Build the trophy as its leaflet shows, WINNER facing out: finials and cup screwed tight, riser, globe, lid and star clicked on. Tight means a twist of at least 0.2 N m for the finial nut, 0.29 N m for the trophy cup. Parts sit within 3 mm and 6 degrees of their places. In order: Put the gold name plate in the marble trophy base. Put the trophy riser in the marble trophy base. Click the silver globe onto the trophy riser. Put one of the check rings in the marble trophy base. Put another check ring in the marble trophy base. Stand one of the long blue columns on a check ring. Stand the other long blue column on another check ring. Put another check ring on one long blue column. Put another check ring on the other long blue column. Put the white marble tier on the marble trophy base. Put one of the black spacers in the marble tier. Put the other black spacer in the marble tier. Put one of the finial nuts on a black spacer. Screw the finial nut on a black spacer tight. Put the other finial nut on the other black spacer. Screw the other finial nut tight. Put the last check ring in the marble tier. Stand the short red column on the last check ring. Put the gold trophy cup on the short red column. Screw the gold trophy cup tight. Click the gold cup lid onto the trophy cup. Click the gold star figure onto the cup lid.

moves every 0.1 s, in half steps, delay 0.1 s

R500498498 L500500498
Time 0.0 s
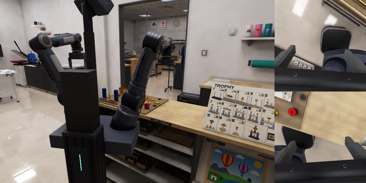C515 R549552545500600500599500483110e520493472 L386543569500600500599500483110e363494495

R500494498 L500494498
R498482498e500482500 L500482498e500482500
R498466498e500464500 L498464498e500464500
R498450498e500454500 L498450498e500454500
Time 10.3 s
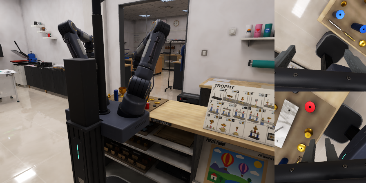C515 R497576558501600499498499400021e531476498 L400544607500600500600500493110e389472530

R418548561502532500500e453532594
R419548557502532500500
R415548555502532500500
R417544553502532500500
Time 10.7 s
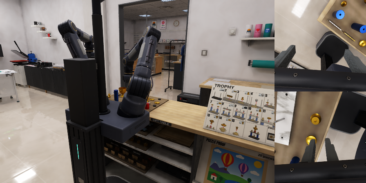C515 R480586571500600499476499403021e521483517 L400545607500600500600500493110e389472530

R415546557502532500500
R421550557502532500500
R423554553502532500500
R427556548502528500500
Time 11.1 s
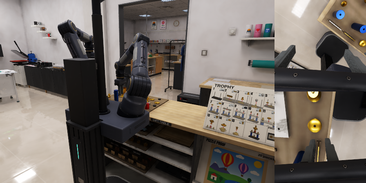C515 R463596582501600499454500411021e505491531 L399545607500600500600500493110e389472530

R434556542502520502500e418552537
R459548528502510502500e432536518
R479538514502504500500
R496518504
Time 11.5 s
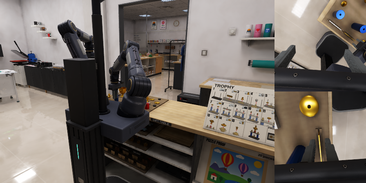C515 R451607590500600499443500418021e489502539 L399545607500600500600500493110e389472530

hold
R502498498
hold
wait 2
R500498496 L501498494
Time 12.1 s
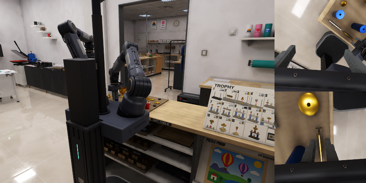C515 R451609591500600500443500418021e488503539 L400544607500600500600500493110e389472530

R501496494 L503496494
hold
hold
hold
R506518501
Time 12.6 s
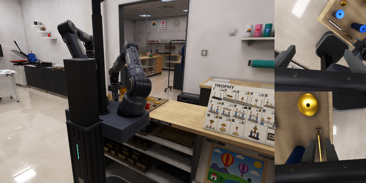C515 R451609590500600500443500418021e488503539 L400544607500600500600500493110e389472530

R508536503
R506542503
R502534500
R500520498
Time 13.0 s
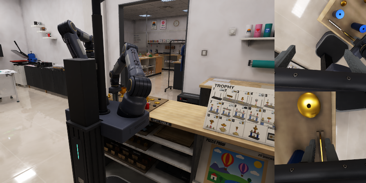C515 R452615591500600500443500418021e487506541 L400544607500600500600500493110e389472530

hold
hold
R500498496502500500479
hold
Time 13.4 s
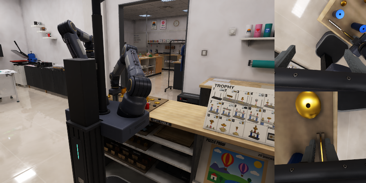C515 R452617591500600500443500418021e486508542 L400544607500600500600500493110e389472530

hold
hold
hold
hold
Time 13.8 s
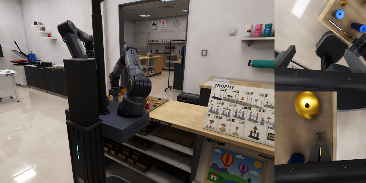C515 R452617591500600500443500418002e486507542 L400544607500600500600500493110e389472530

R502496500
R502480500500500500500
R502460498
R500454500 L500498496
R498464498
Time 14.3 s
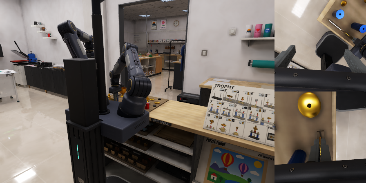C515 R452612591500600500443500418002e487505541 L400544607500600500600500493110e389472530

R498478498
hold
hold
hold
B499498503
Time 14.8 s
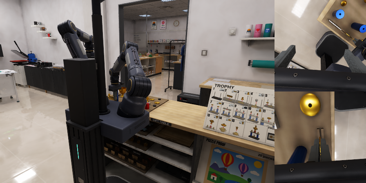C515 R452609591500600500443500418002e487503539 L400544607500600500600500493110e389472530

B498493513
B496486528
B494478543
B492471556
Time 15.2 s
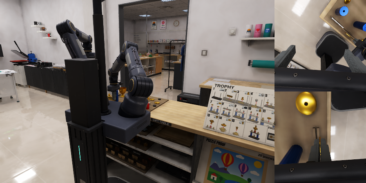C515 R448609587500600500449500414002e487503537 L395544599500600500600500500110e389472521

B491466565
B491463571
B491461575
B491461576
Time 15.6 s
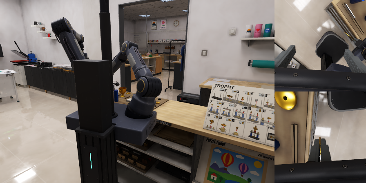C515 R439609573500600500468500405002e487503532 L384544574500600500598500520110e395472497

B491463572
B491466567
B493472554
B494478544
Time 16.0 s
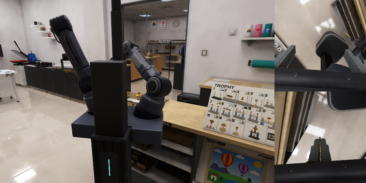C515 R434609559500600500484500401002e488503529 L380544551500600500593500537110e402472480

B496486529
B498493514
hold
hold
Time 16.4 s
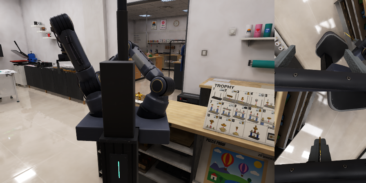C515 R432609554500600500491500400002e488503527 L379544542500600500590500543110e407472470

hold
hold
R524482502
R548466506
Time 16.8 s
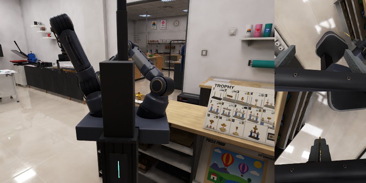C515 R432609554500600500491500400002e488503527 L379544542500600500590500543110e407472470

R577456513500502500500
R597458513
R605460514500504498500
R607460514500506498500
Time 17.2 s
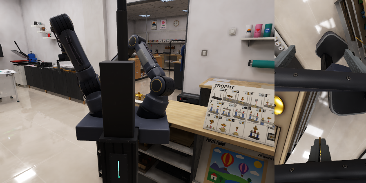C515 R451600558500600501490501401002e503491526 L379544542500600500590500543110e407472470

R609462512498506498500e581460493
R609464512498504498500e581466491
R605468516500504498500e575472489
R603468519500504496500
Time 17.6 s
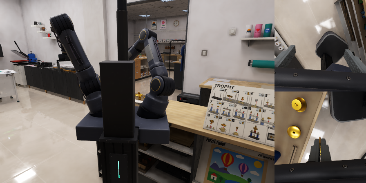C515 R470593560501600500487500401002e516485524 L379544542500600500590500543110e407472470

R604468522500504498500
R603468519498504498500
R607468516498506498500
R612470510500506498500
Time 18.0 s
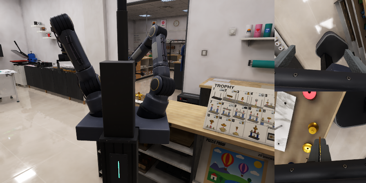C515 R492587565502600500484500401002e531480521 L379544542500600500590500543110e407472470

R612470508500504498500
R610472506500504498500
R612472502500504498500
R615472498500506498500
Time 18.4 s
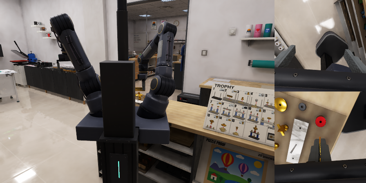C515 R517580567503600500480500402002e547476511 L379544542500600500590500543110e407472470

R615470498
R613472498498504498500
R611476494498504498500
R612482488500506498500
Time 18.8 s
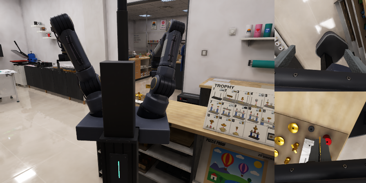C515 R538575567504600499477500403002e554475505 L379544542500600500590500543110e407472470

R614486482500506498500
R610490480500504498500
R610490478500504498500
R611492474500504498500
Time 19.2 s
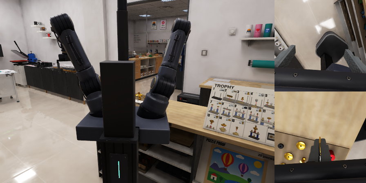C515 R561573564505600499474500403002e560474498 L379544542500600500590500543110e407472470

R607492470500504498500
R605490467500506498500
R604492463500506498500
R602492461498504498500
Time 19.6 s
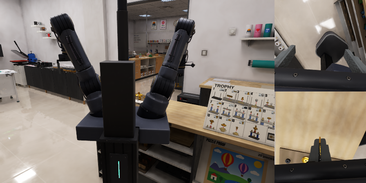C515 R583571558505600499470501405002e564474493 L379544542500600500590500543110e407472470

R604494455498504498500
R605496453500504496500
R601502451500504496500
R601506449500506498500
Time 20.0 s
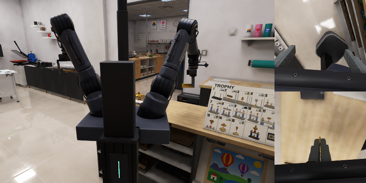C515 R605570549507600498468501405002e567475491 L379544542500600500590500543110e407472470

R599508451
R601508453500504498500
R597510453498504498500e531518513
R601512449498506498500
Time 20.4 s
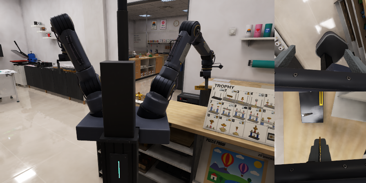C515 R626572540508600498465500406002e571477492 L379544542500600500590500543110e407472470

R599522449500506498500
R595532450500504498500
R593542452500504498500
R589552454500504496500
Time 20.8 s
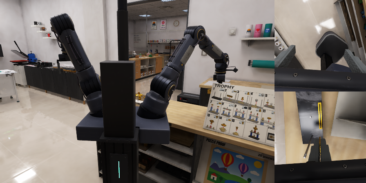C515 R648579529508600497461500408002e582485498 L379544542500600500590500543110e407472470

R576568459500504496500
R562580463500504498500
R540582476500504498500
R521578486
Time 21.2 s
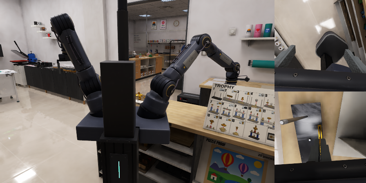C515 R661593522509600496459500409002e590493501 L379544542500600500590500543110e407472470

R507562495
R502542498
R500520500
hold
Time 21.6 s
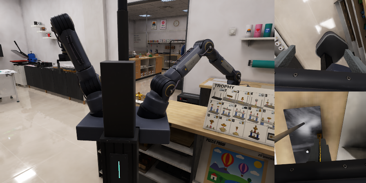C515 R663604521510599496458500409002e596501504 L379544542500600500590500543110e407472470

hold
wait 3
R494498499
hold
hold
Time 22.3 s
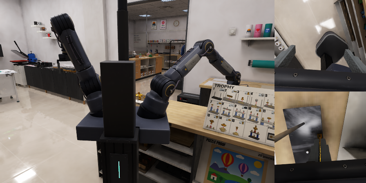C515 R663605521510599496458501409002e596501504 L379544542500600500590500543110e407472470

hold
R498502502
R498508504
R498508504
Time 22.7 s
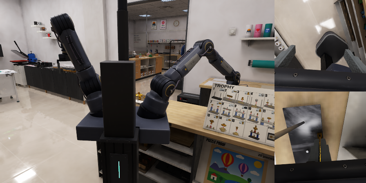C515 R662606522510599496458501409002e596501504 L379544542500600500590500543110e407472470

R498506500
R498502500500500500500
R498500498
hold
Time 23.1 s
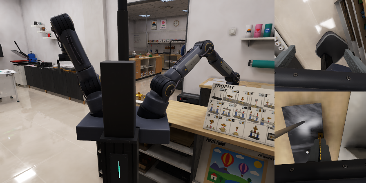C515 R662607522509599496458500409002e596502505 L379544542500600500590500543110e407472470

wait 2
R502500496
R505500494500498502500
R502502496
R500502500
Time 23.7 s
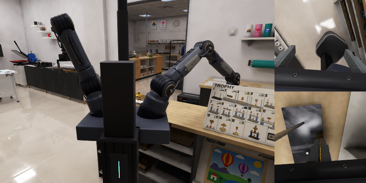C515 R663607522509600496458500409002e597503505 L379544542500600500590500543110e407472470

R498506502
R498508502
R498506500
hold
